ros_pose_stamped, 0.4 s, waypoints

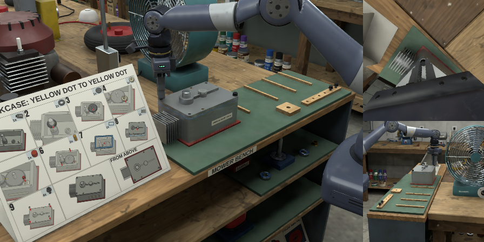R 675 157 129, -1 0 -100, 70 -71 0, 13. Base. Camera -48 1046 653, 52 -71 -48, -81 -59 0
pose: {position: {x: 0.6747, y: 0.1572, z: 0.1292}, orientation: {x: 0.926, y: 0.378, z: -0.003, w: 0.000}}
gripper: {position: 0.0127}
base: {forward: 0.0000, left: 0.0000, turn_left: 0.000}

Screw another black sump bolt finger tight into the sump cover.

pose: {position: {x: 0.6747, y: 0.1573, z: 0.1290}, orientation: {x: 0.940, y: 0.342, z: -0.005, w: 0.000}}
gripper: {position: 0.0087}
base: {forward: 0.0000, left: 0.0001, turn_left: 0.000}
